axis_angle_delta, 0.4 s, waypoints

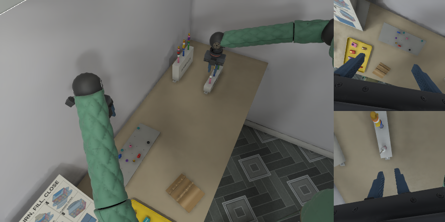R 600 -814 193, 1 0 -100, -100 7 -1, 25. L 887 -149 423, 0 0 -100, 0 -100 0, 110. Base. Camera 501 206 1123, 22 -56 -80, -94 -33 -2

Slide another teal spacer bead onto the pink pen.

right position: 5.5 7.8 -2.6; rotation: 0.04 0.06 1.00 7.3
left position: 0.2 -0.1 -0.2; rotation: -0.40 0.91 -0.01 0.1
base: 0.0 0.0 0.0
